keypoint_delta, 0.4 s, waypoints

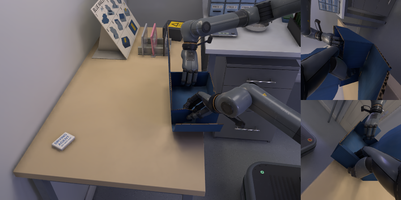R 155 672 962, -9 99 9, -3 9 -100, 4, tips 16 45 121, 25 65 123, 6 66 123, -14 66 121. L 129 659 723, -68 72 8, -12 0 -99, 0, tips 17 -38 122, 24 -52 125, 6 -50 124, -13 -48 121. Base. Camera 699, -2 63 78, 100 3 0

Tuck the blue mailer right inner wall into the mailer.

R499519499502500498502500507t504523489i499490496m500496499r500498500 L498502501502502501502502501t505473487i498522488m500506496r500502499 B500500500
